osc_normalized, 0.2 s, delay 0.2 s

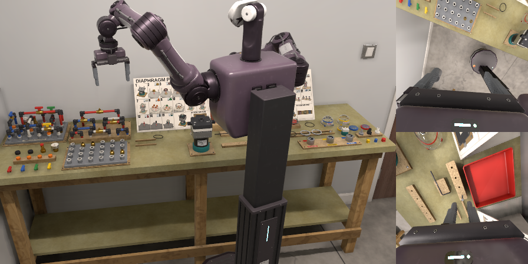R 565 -226 128, 0 0 -100, 87 -50 0, 24. L 314 465 497, 0 0 -100, 0 -100 0, 110. Base. Camera -1135 756 1064, 80 -36 -49, -41 -91 0

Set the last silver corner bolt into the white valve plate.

[0.000, 0.000, 0.000, 0.000, 0.000, 0.000, 0.56, 0.000, 0.003, -0.001, 0.000, 0.000, 0.000, -1.00, 0.000, 0.000, 0.000]
